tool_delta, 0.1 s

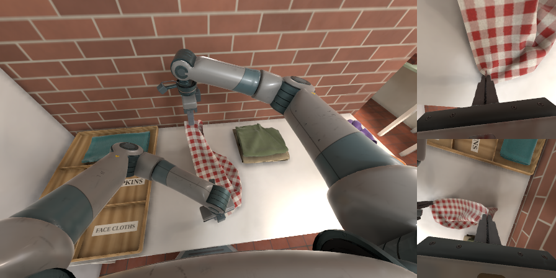R -77 470 482, -1 100 8, -19 -8 98, 3. L 38 763 161, 3 100 1, 93 -3 36, 2. Base. Head -7 51. Camera 1576, 0 78 63, 100 0 0

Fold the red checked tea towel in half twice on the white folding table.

R497500497499500507499 L503498487501500506499 B500500500
